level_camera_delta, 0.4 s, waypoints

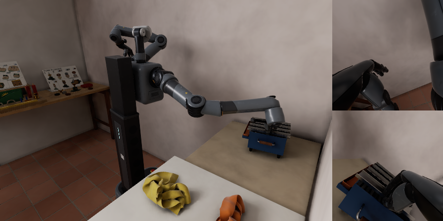R 539 519 926, 15 96 25, 48 -29 83, 2, tips 17 38 123, 24 58 124, 6 57 125, -14 43 56. L -316 186 1612, -1 100 1, -49 0 -87, 96, tips 17 13 122, 29 -106 123, 6 -107 125, -18 -107 121. Base. Camera 1424, -1 37 93, 100 4 0

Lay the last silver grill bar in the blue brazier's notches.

R494475498501499501505t500497500i500502500m500503500r500499503 L500500500500501500500t500500500 B500500500
